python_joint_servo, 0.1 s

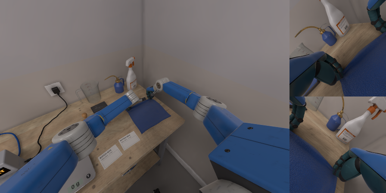R joints 51 40 -46 51 65 -43 -1, 741 -286 64, 0 0 -100, 97 25 0, 0, tips 14 42 122, 21 55 124, 4 56 124. L joints 67 -3 -62 37 23 -67 76, 686 -91 64, 0 0 -100, -97 -26 0, 0, tips 16 -42 122, 25 -54 124, 4 -54 124. Torso joints 728. Base. Head -19 42. Camera 129 -28 676, 70 -24 -67, -33 -95 0
right.servo_j([0.882, 0.697, -0.807, 0.888, 1.127, -0.755, -0.023])
right.gripper.move(0.000)
right.move_thumb(0.014, 0.042, 0.122)
right.move_index(0.021, 0.055, 0.124)
right.move_middle(0.004, 0.056, 0.124)
left.servo_j([1.170, -0.055, -1.078, 0.651, 0.398, -1.161, 1.333])
left.gripper.move(0.000)
left.move_thumb(0.016, -0.042, 0.122)
left.move_index(0.025, -0.054, 0.124)
left.move_middle(0.004, -0.054, 0.124)
torso.move(0.728)
base.move(0.000, 0.000, 0.000)
head.move(-0.332, 0.731)

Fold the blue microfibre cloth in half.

right.servo_j([0.884, 0.687, -0.806, 0.860, 1.136, -0.749, -0.045])
right.move_thumb(0.019, 0.068, 0.109)
right.move_index(0.020, 0.036, 0.115)
right.move_middle(0.004, 0.048, 0.120)
left.servo_j([1.175, -0.073, -1.078, 0.608, 0.401, -1.141, 1.324])
left.move_thumb(0.019, -0.067, 0.109)
left.move_index(0.020, -0.037, 0.116)
left.move_middle(0.005, -0.046, 0.120)
